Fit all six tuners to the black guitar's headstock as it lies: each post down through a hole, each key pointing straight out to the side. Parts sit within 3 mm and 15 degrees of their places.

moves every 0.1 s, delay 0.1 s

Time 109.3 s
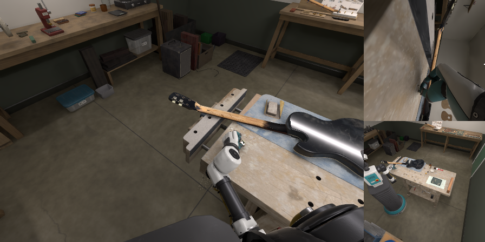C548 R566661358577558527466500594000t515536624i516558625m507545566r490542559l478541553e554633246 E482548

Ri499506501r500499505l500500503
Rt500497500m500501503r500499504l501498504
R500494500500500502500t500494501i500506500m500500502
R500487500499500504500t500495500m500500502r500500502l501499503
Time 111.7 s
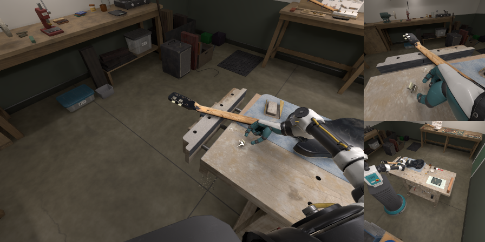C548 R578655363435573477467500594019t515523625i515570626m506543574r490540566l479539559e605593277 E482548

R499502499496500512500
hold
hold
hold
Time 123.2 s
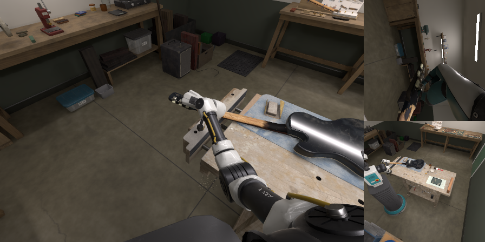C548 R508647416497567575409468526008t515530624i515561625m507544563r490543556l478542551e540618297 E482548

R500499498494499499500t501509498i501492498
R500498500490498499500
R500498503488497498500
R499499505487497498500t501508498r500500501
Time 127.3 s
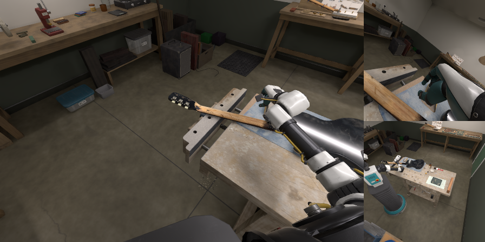C548 R598629395496593536527466590007t515531624i516563625m506544575r490540566l479539559e605595274 E482548

R549498487495528514500
R542498488495528514500
R536497490495528513500
R526497493495526513500
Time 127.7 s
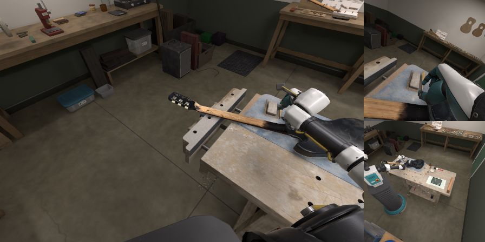C548 R615629390491594532561479577007t515531624i516563625m506544575r490540566l479539559e611586274 E482548

R517497496496523512500
R509498498496519509500
R504498498497515507500
R500499499498509504500
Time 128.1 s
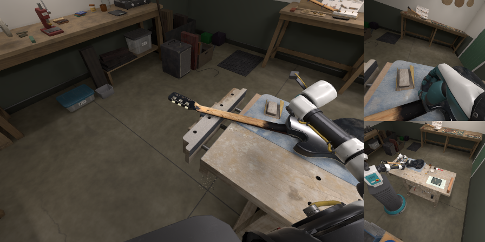C548 R624629388485594530586497551007t515531624i516563625m506544575r490540566l479539559e607589279 E482548

R499499499
R499498499
hold
hold
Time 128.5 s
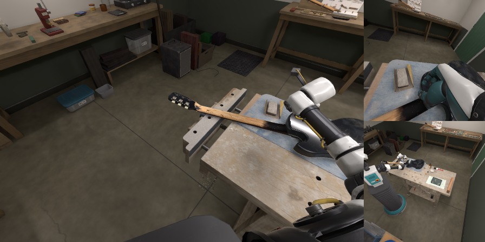C548 R624629388484594530589500546007t515531624i516563625m506544575r490540566l479539559e606590280 E482548

B499499499
B497497495
B494494490
B491491485
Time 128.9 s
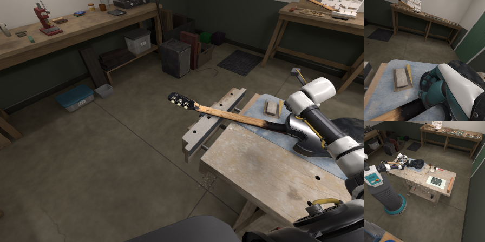C548 R625629388485594530589500546007t515531624i516563625m506544575r490540566l479539559e608590278 E482548

B488488480
B485485475
B482483471
B479481466
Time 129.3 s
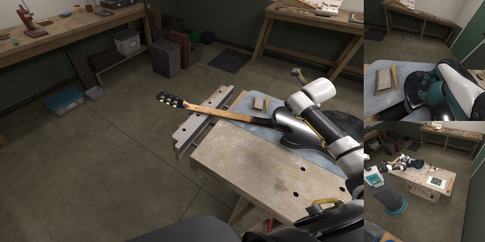C548 R625629388484594530589500546007t515531624i516563625m506544575r490540566l479539559e609590277 E482548

B477478463
B475476460
B473475457
B472474455
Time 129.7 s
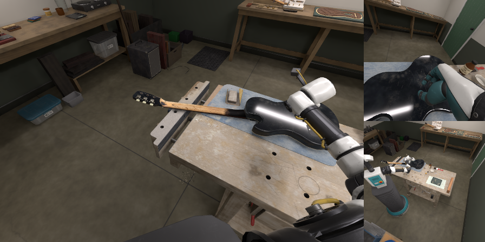C548 R624629388485594530589500546007t515531624i516563625m506544575r490540566l479539559e609590277 E482548

B470473452
B469472451
B469471450
B469472451
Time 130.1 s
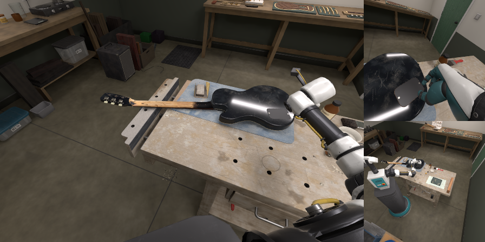C548 R624629388485594530589500546007t515531624i516563625m506544575r490540566l479539559e609590276 E482548

B469472452
B470472453
B472474454
B473475456
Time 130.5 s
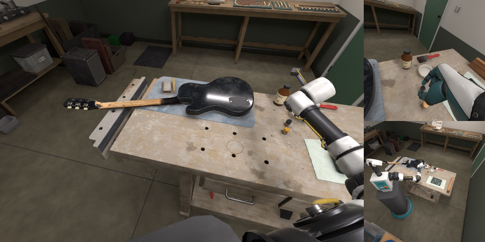C548 R624629388484594530589500546007t515531624i516563625m506544575r490540566l479539559e608590277 E482548

B474476458
B477478462
B479480466
B481483470
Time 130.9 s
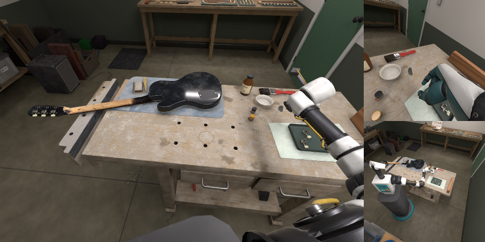C548 R624629388484594530589500546007t515531624i516563625m506544575r490540566l479539559e608590278 E482548

B484485474
B488487479
B491491484
B493494489
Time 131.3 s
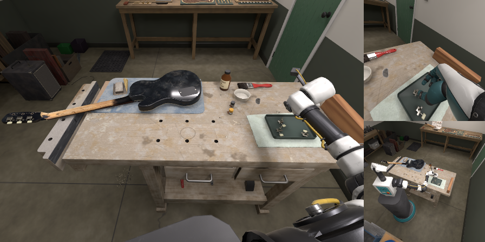C548 R624628388484594530589500546007t515531624i516563625m506544575r490540566l479539559e606590279 E482548

B496496495
hold
hold
hold
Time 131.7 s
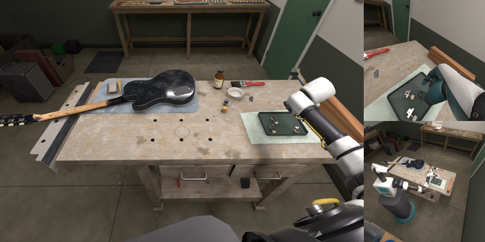C548 R624628388484594530589500546007t515531624i516563625m506544575r490540566l479539559e606590280 E482548

hold
hold
hold
R500519501
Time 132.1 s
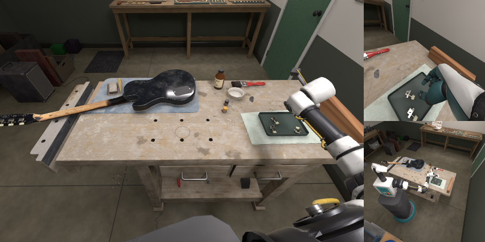C548 R624629388484594530589500546007t515531624i516563625m506544575r490540566l479539559e606590280 E482548

R500538503
R498545503
R498535502
R498519500
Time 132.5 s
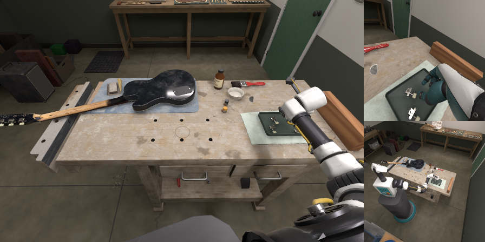C548 R624643389484594530589500546007t515531624i516563625m506544575r490540566l479539559e598600282 E482548

R499505499
hold
hold
hold
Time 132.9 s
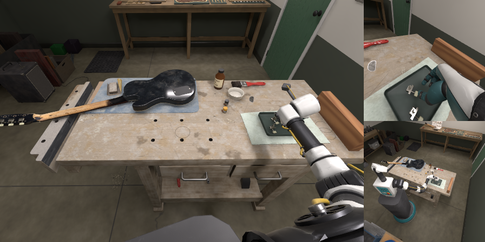C548 R624646389484594530589500546007t515531624i516563625m506544575r490540566l479539559e597601282 E482548

R495504507500499500500
R490510514500498500500
R488513517
R490513514500499500500
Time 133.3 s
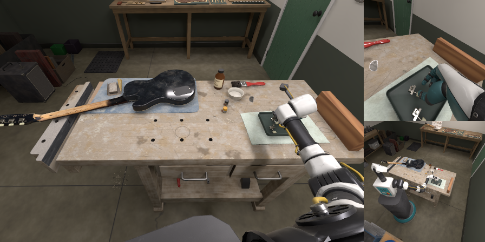C548 R622649393484594530588500548007t515531624i516563625m506544575r490540566l479539559e590604288 E482548

R493512509
R496510504
R498506501t500504499i500497499m500500499r500500499l500500499
R498502500t500501500i500498500r499500500l500500501
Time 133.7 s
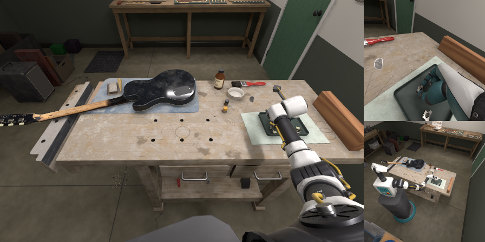C548 R620655397483594529588501548007t515531624i516563625m506544575r490540566l479539559e584606291 E482548

Rt500503500i500498500l500500499
R499498499t500505499i500496499m500500497r500500497l500500498
Rt500499500i500502500m500500501r500500501l501500500
Rt500502500i500498500m500500501r501500500l501500500
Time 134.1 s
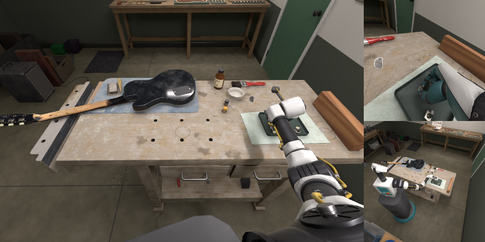C548 R620655397483594530588500548001t515536623i516559624m506544572r490540564l479539558e584606292 E482548

R499498499t500504499i500496499m500500498r500501498l500501498
Rr500500497l500500497
Rt500504499i500496499m500500497r500500497
Rm500500497r500500497l500500498
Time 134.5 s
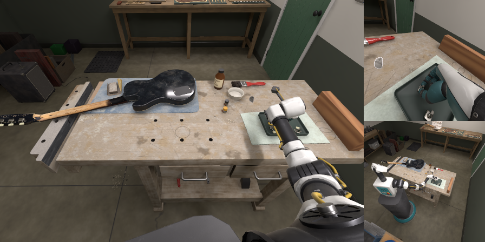C548 R620655397483594530588500548000t515537623i516558624m506544571r490541563l479539556e584606292 E482548

Rm500500497l500501498
Rt501504499i501496499m500500497r500500497l500501498
R499496499m500500497r500501498l500501498
R497486499m500500497r500501498
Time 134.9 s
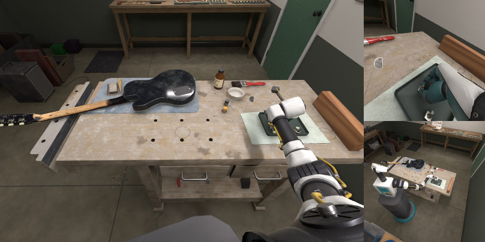C548 R620655397483594530588500548000t516537624i516557624m506544567r490541559l479540553e584606292 E482548

R495474499t500505499l500501499
R489467498498498497500m500501498r499501499
R482466497495495493500
R472468497490491487500
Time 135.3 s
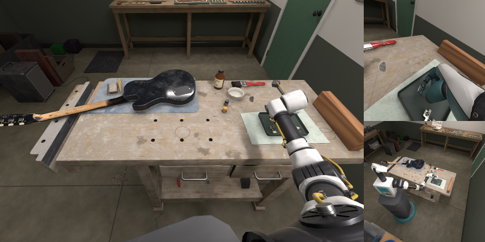C548 R616644397487596526586498551000t515537624i516557625m506545564r490542558l478541552e586605291 E482548

R464471496487489483500
R455480494484487480500
R447487492483485478500
R441495492482485478500
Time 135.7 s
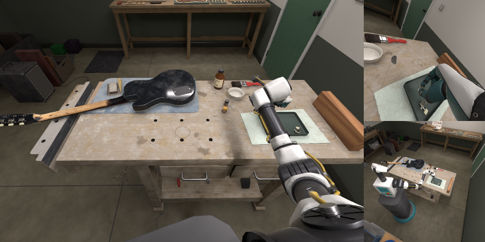C548 R600636394511599506574488566000t515537624i516557625m506545564r489542558l478541552e574610295 E482548

R438500492482485477500
R438507491482485477500
R438514489482485477500
R440520488482485478500
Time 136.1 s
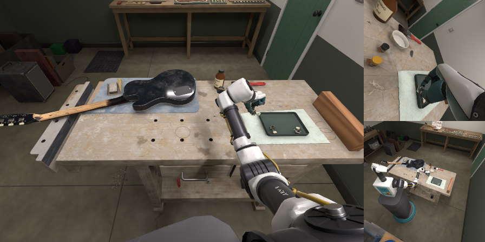C548 R577639390542590487554487583000t515537624i517557625m506545564r489542558l478541552e549617298 E482548

R445524489483485478500
R455526491484486479500
R465526492486488481500
R475523494488490485500
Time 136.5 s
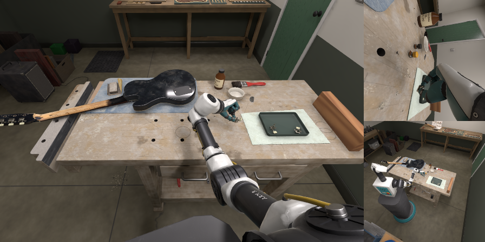C548 R559649386570569479533495594000t515537624i517557625m506545564r489542558l478541552e531619295 E482548

R481520496491492489500
R488518497495496494500
R491517497
R496514497500500499500
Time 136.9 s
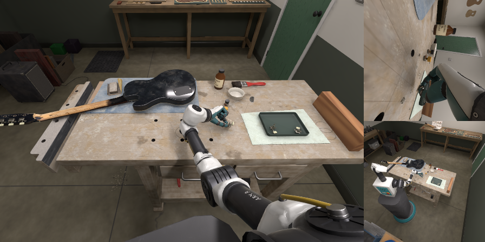C548 R554657385578559479526500597000t515537624i517557625m506545564r489542558l478541552e527618295 E482548

R498510498t501504499
R499505499t500501500i500499500
Rt500499500i500501500
Rt500497500i500503500
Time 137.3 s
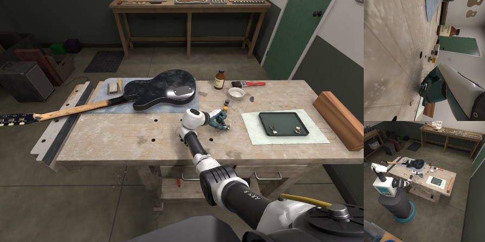C548 R553660385578558479526500597000t515536624i516558625m506545564r489542558l478541552e526618295 E482548

Rt500496500i500503500
Rt500497500
Rt500497500i499502500m500499503r500500502l500500502
Rt500497500i499502500m500499505r500500503
